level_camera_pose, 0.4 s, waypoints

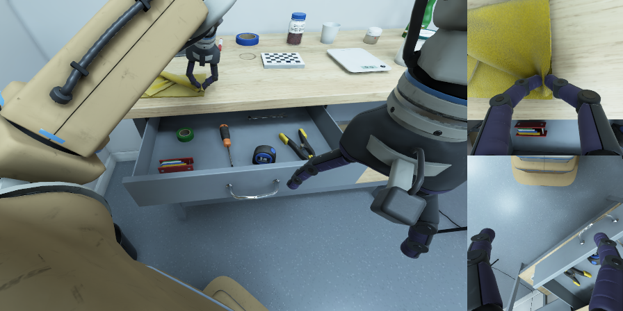R 146 237 121, 0 100 0, -79 0 62, 126, tips 0 -74 146, 0 74 147. L -103 314 602, -17 94 29, 99 17 4, 1, tips 0 7 146, 0 -11 147. Camera 495, 0 74 68, 100 0 0
R536559280500600500421500562126t500500500i500500500 L474579400483594529599517504001t500500500i500500500

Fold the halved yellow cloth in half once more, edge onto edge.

L475580399483594529598517505000t500487494i500520491
